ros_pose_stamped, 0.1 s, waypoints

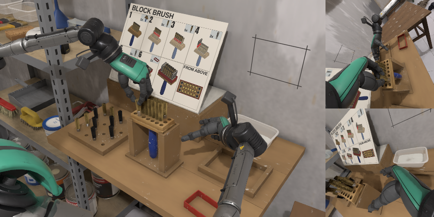R 615 -166 146, -19 86 -47, 98 13 -17, 96, tips 15 -12 123, 21 106 124, 4 106 125, -12 107 122, -28 104 102. L 546 -11 227, 18 7 -98, -38 92 0, 5, tips 14 -36 125, 24 -57 126, 6 -55 125, -10 -43 56, -22 -42 51. Base. Camera -27 -575 692, 66 54 -53, 63 -78 -1
right_pose: {position: {x: 0.6147, y: -0.1656, z: 0.1463}, orientation: {x: -0.599, y: -0.614, z: -0.281, w: 0.432}}
right_gripper: {position: 0.0960}
right_thumb: {thumb_x: 0.0150, thumb_y: -0.0120, thumb_z: 0.1231}
right_index: {index_x: 0.0211, index_y: 0.1057, index_z: 0.1242}
right_middle: {middle_x: 0.0040, middle_y: 0.1062, middle_z: 0.1253}
right_ring: {ring_x: -0.0125, ring_y: 0.1067, ring_z: 0.1216}
right_little: {little_x: -0.0281, little_y: 0.1044, little_z: 0.1022}
left_pose: {position: {x: 0.5463, y: -0.0108, z: 0.2270}, orientation: {x: -0.193, y: 0.977, z: 0.016, w: 0.094}}
left_gripper: {position: 0.0050}
left_thumb: {thumb_x: 0.0139, thumb_y: -0.0360, thumb_z: 0.1245}
left_index: {index_x: 0.0236, index_y: -0.0567, index_z: 0.1255}
left_middle: {middle_x: 0.0061, middle_y: -0.0555, middle_z: 0.1253}
left_ring: {ring_x: -0.0099, ring_y: -0.0429, ring_z: 0.0560}
left_little: {little_x: -0.0219, little_y: -0.0421, little_z: 0.0508}
base: {forward: 0.0000, left: 0.0000, turn_left: 0.000}

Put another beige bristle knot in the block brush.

right_pose: {position: {x: 0.6144, y: -0.1657, z: 0.1466}, orientation: {x: -0.599, y: -0.614, z: -0.281, w: 0.432}}
right_thumb: {thumb_x: 0.0149, thumb_y: -0.0119, thumb_z: 0.1231}
right_index: {index_x: 0.0211, index_y: 0.1056, index_z: 0.1243}
right_middle: {middle_x: 0.0039, middle_y: 0.1062, middle_z: 0.1253}
right_ring: {ring_x: -0.0126, ring_y: 0.1067, ring_z: 0.1216}
right_little: {little_x: -0.0282, little_y: 0.1043, little_z: 0.1022}
left_pose: {position: {x: 0.5464, y: -0.0109, z: 0.2233}, orientation: {x: -0.200, y: 0.975, z: 0.015, w: 0.094}}
left_gripper: {position: 0.0000}
left_thumb: {thumb_x: 0.0139, thumb_y: -0.0464, thumb_z: 0.1214}
left_index: {index_x: 0.0219, index_y: -0.0493, index_z: 0.1228}
left_middle: {middle_x: 0.0054, middle_y: -0.0500, middle_z: 0.1226}
left_ring: {ring_x: -0.0100, ring_y: -0.0431, ring_z: 0.0560}
left_little: {little_x: -0.0215, little_y: -0.0421, little_z: 0.0507}
base: {forward: 0.0000, left: 0.0001, turn_left: 0.000}
